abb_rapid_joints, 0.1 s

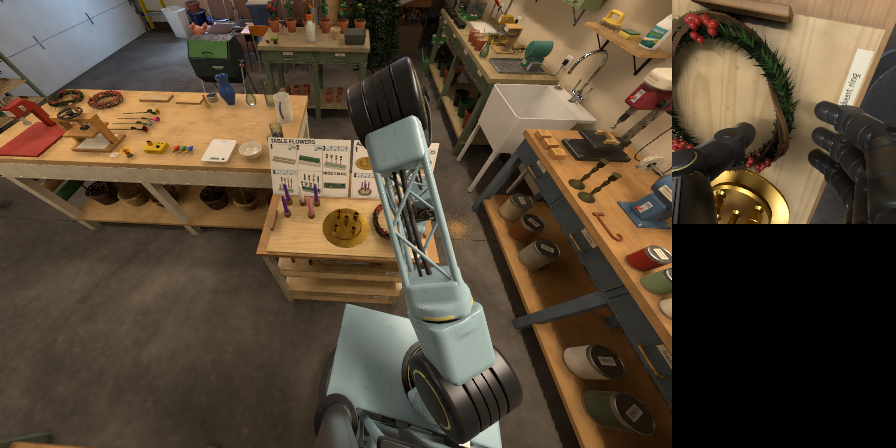R joints -37 51 -39 126 92 30 86, 610 50 91, 16 6 -98, -94 -31 -17, 61, tips 0 -43 176, 30 40 178, 0 41 178, -30 40 178. Torso joints 704. Camera 10 220 964, 55 13 -83, 23 -97 0
MoveAbsJ [-37.0,50.9,-38.7,125.8,91.7,30.1,85.8], vmax, fine, tool0;
g_MoveTo 60.8;
Set_thumb [0.0,-42.9,175.7];
Set_index [30.3,40.3,178.2];
Set_middle [0.0,41.2,178.1];
Set_ring [-30.3,40.5,178.2];
Set_torso [704.4];

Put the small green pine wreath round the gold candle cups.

MoveAbsJ [-36.7,51.6,-38.3,125.4,92.4,29.9,85.3], vmax, fine, tool0;
g_MoveTo 61.0;
Set_thumb [0.0,-43.6,176.0];
Set_index [30.3,40.7,178.2];
Set_middle [0.0,41.2,178.4];
Set_ring [-30.3,40.8,178.2];
